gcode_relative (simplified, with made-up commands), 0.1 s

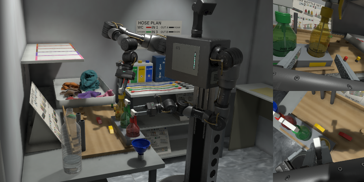R 459 -185 243, 44 24 -87, 49 -87 1, 14. L 383 -138 108, 84 -52 -14, -53 -85 0, 88. Base. Camera 1287 1106 695, -56 -77 -29, -81 58 2

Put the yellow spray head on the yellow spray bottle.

T1 G91 G1 X-0.5 Y-0.1 Z-1.5 A0.0 B0.0 C0.0 S0.0
